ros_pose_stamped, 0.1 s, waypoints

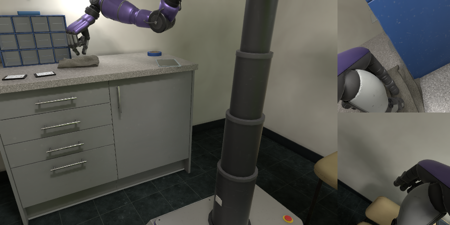R 660 78 1328, 0 0 -100, 100 0 0, 168, tips 26 -18 216, 37 182 218, 7 183 219, -22 184 213, -49 181 180. L -435 1062 988, 5 13 -99, 100 5 5, 0, tips 27 -63 218, 28 -102 220, 11 -76 130, -18 -70 116, -37 -68 104. Camera -663 -636 1231, 43 82 -39, 89 -46 0
right_pose: {position: {x: 0.6603, y: 0.0776, z: 1.3281}, orientation: {x: -0.707, y: -0.707, z: 0.000, w: 0.001}}
right_gripper: {position: 0.1680}
right_thumb: {thumb_x: 0.0262, thumb_y: -0.0185, thumb_z: 0.2162}
right_index: {index_x: 0.0369, index_y: 0.1824, index_z: 0.2183}
right_middle: {middle_x: 0.0069, middle_y: 0.1831, middle_z: 0.2193}
right_ring: {ring_x: -0.0219, ring_y: 0.1838, ring_z: 0.2128}
right_little: {little_x: -0.0491, little_y: 0.1807, little_z: 0.1800}
left_pose: {position: {x: -0.4349, y: 1.0622, z: 0.9876}, orientation: {x: -0.685, y: -0.725, z: -0.064, w: 0.028}}
left_gripper: {position: 0.0001}
left_thumb: {thumb_x: 0.0267, thumb_y: -0.0628, thumb_z: 0.2179}
left_index: {index_x: 0.0276, index_y: -0.1021, index_z: 0.2196}
left_middle: {middle_x: 0.0109, middle_y: -0.0762, middle_z: 0.1297}
left_ring: {ring_x: -0.0176, ring_y: -0.0704, ring_z: 0.1156}
left_little: {little_x: -0.0374, little_y: -0.0684, little_z: 0.1043}

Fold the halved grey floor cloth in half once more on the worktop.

right_pose: {position: {x: 0.6608, y: 0.0776, z: 1.3285}, orientation: {x: -0.707, y: -0.707, z: 0.000, w: 0.000}}
left_pose: {position: {x: -0.4524, y: 1.0715, z: 0.9576}, orientation: {x: -0.687, y: -0.722, z: -0.077, w: 0.022}}
left_gripper: {position: 0.0000}
left_thumb: {thumb_x: 0.0267, thumb_y: -0.0627, thumb_z: 0.2180}
left_index: {index_x: 0.0276, index_y: -0.1023, index_z: 0.2197}
left_middle: {middle_x: 0.0108, middle_y: -0.0762, middle_z: 0.1298}
left_ring: {ring_x: -0.0174, ring_y: -0.0706, ring_z: 0.1161}
left_little: {little_x: -0.0365, little_y: -0.0686, little_z: 0.1046}
